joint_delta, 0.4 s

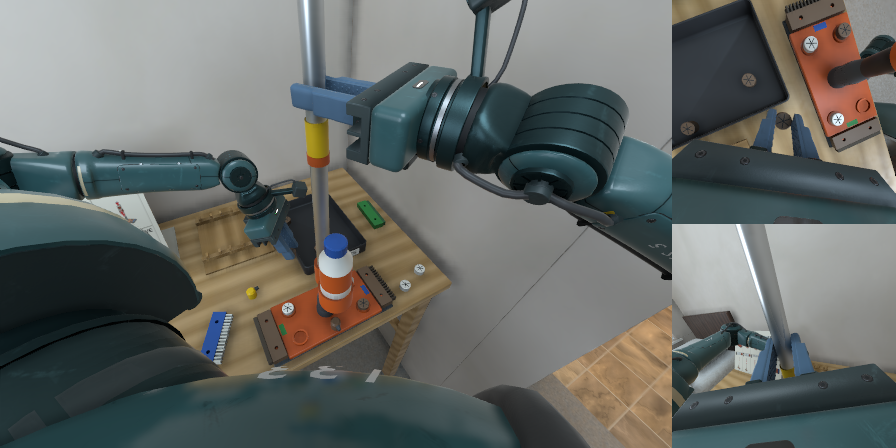R joints 77 11 -68 115 -121 28 -155, 331 211 458, 4 100 -3, 100 -4 0, 21. L joints 38 82 -58 114 90 -59 -39, 377 331 89, 13 -32 -94, -91 -41 2, 23. Torso joints 356. Base. Head 32 46. Camera 98 42 566, 59 37 -72, 52 -85 0

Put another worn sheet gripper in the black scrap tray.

R499500499499500501500479 L537418466355414556713478 B500500500
